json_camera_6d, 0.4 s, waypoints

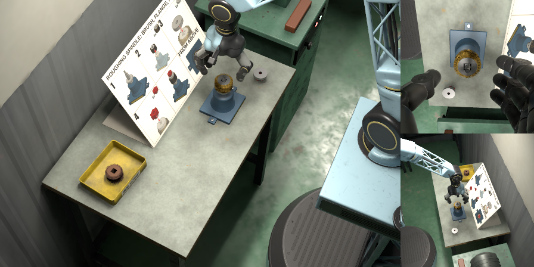R 72 -194 1852, 0 53 85, -88 -40 26, 81, tips 0 -53 176, 30 51 178, 0 51 178, -30 51 178. Camera 1656, 0 -53 -85
{"arm": {"position": [0.072, -0.194, 1.852], "rotation": [-0.477, 0.744, -0.467, -0.879, -0.402, 0.257], "gripper": 0.081, "thumb": [0.000, -0.053, 0.176], "index": [0.030, 0.051, 0.178], "middle": [0.000, 0.051, 0.178], "ring": [-0.030, 0.051, 0.178]}}

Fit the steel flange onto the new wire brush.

{"arm": {"position": [0.072, -0.194, 1.853], "rotation": [-0.477, 0.744, -0.467, -0.879, -0.401, 0.258], "gripper": 0.152, "thumb": [0.000, -0.091, 0.177], "index": [0.030, 0.117, 0.163], "middle": [0.000, 0.091, 0.178], "ring": [-0.030, 0.122, 0.159]}}
